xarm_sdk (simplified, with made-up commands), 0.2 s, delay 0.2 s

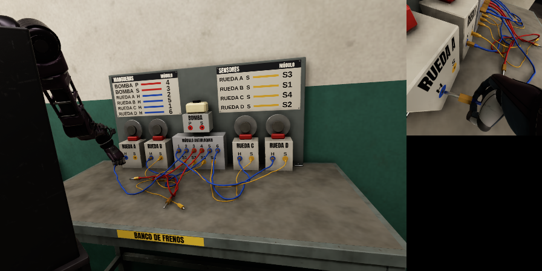R 436 -467 48, 48 -16 -86, -85 -33 -41, 0, tips 14 30 89, 16 46 92, 6 37 53, -9 36 47, -18 35 43. Base. Camera -701 -34 423, 72 -66 -22, -68 -73 -7
arm.set_servo_cartesian([435.5, -466.7, 47.9, -154.8, -17.3, -76.5])
arm.set_gripper_position(0)
arm.move_thumb(13.6, 30.1, 89.0)
arm.move_index(15.7, 46.0, 91.9)
arm.move_middle(5.7, 37.5, 52.8)
arm.move_ring(-8.6, 35.9, 47.0)
arm.move_little(-18.3, 35.0, 42.9)
base.move(0.0, 0.0, 0.0)

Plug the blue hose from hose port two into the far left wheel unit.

arm.set_servo_cartesian([436.8, -468.4, 47.2, -154.8, -17.3, -76.5])
arm.move_thumb(15.9, 42.4, 82.8)
arm.move_index(18.5, 32.3, 82.5)
arm.move_middle(5.8, 37.5, 52.7)
arm.move_ring(-8.8, 35.2, 47.5)
arm.move_little(-17.8, 34.6, 43.0)
